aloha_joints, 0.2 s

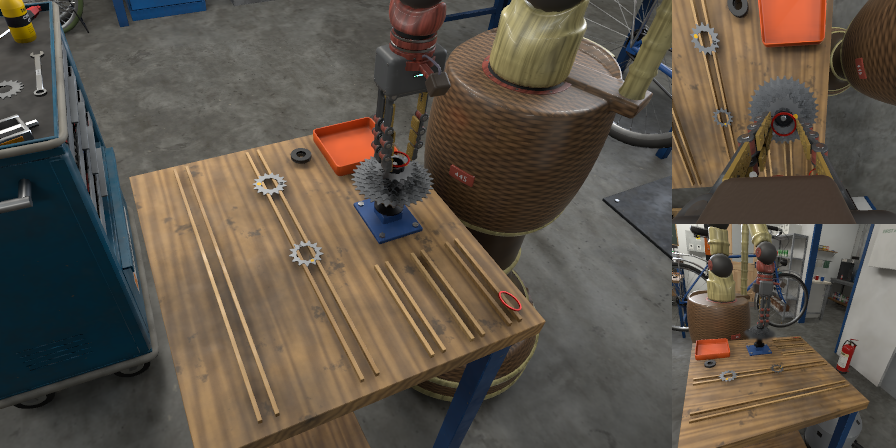R joints 1 -6 36 113 1 37 111, 442 -2 160, 0 1 -100, -93 37 0, 40. Torso joints 255. Base. Camera 1000 391 668, -51 -48 -71, -71 71 3
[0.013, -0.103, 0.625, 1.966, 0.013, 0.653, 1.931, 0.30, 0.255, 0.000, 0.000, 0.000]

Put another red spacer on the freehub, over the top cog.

[0.019, -0.102, 0.632, 1.971, 0.004, 0.642, 1.932, 0.26, 0.255, 0.000, 0.000, 0.000]
